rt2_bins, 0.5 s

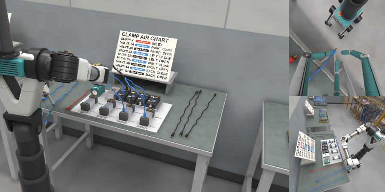R 376 133 846, -9 2 -100, -24 97 4, 35, tips 0 -24 199, 20 12 200, -21 12 199. Base. Camera -934 -678 1803, 86 14 -48, 18 -98 5

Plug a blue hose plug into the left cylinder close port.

0 137 125 122 134 149 150 203 128 128 128 129 128 128 128 128 128 128 128 128
